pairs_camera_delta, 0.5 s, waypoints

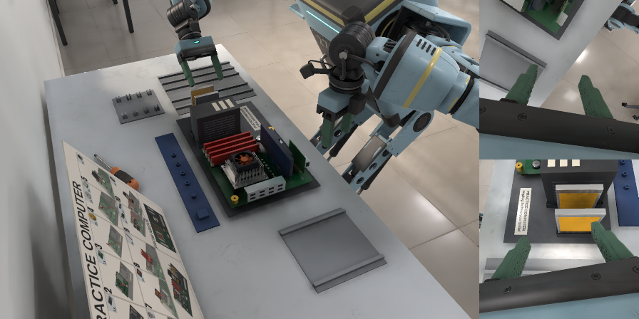R -99 -240 1201, 35 94 -2, -83 29 -48, 87. L 213 -57 887, 2 75 67, 72 -47 51, 60. Base. Camera 732, -2 -75 -66

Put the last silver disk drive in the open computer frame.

R: position x=+30 y=-7 z=+0 rotation rx=+5.3 ry=-16.1 rz=+0.5 grip=-4 | L: position x=-1 y=+0 z=+0 rotation rx=+0.0 ry=+0.7 rz=+0.5 | base forward=+0 left=+0 turn_left=+0.0
